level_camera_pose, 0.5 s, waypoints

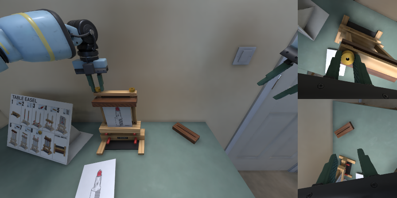R 350 129 273, -18 91 38, 33 42 -84, 42. L -224 199 420, -1 100 0, 99 1 17, 24. Base. Camera 545, 0 52 86, 100 0 0
R587532318482591538533542416042 L444550355499600500599501517024 B500500500

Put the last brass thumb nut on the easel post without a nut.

L444550355500600500568500427000
